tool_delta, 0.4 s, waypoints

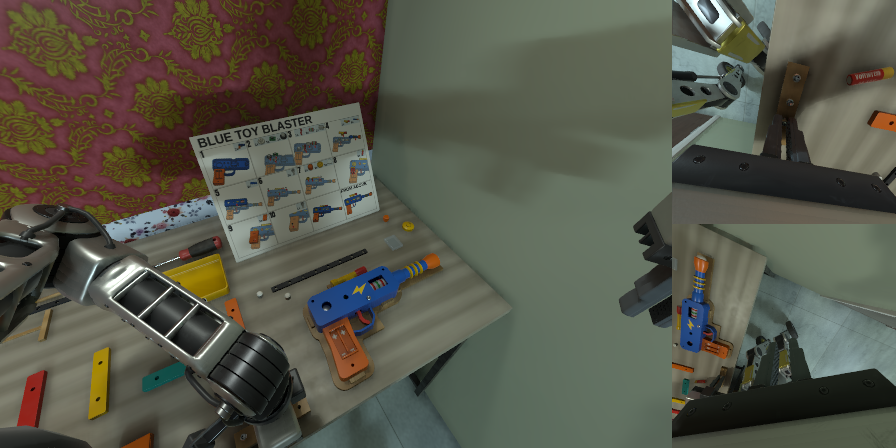R 322 260 138, 0 100 0, 89 0 -46, 15. L -87 514 92, 0 100 0, -46 0 89, 8. Base. Head 12 45. Camera 547, 0 71 71, 100 0 0

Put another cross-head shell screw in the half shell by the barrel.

R500500500500500499500 L500500494500500500498 B500500500 E498500
